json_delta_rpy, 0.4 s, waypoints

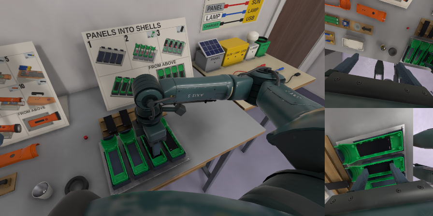R 358 -124 43, 0 0 -100, -100 0 0, 62. L 367 216 244, 0 0 -100, 0 -100 0, 110. Base. Head -26 46. Camera 102 -36 476, 63 -31 -72, -44 -90 0

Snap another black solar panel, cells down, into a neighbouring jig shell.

{"right": {"position": {"x": 0.7, "y": -0.1, "z": -7.1}, "grip": 0.55}, "base": {"forward": -0.2, "left": 0.0, "turn_left": 0.0}, "head": {"pan": -0.1, "tilt": 0.0}}
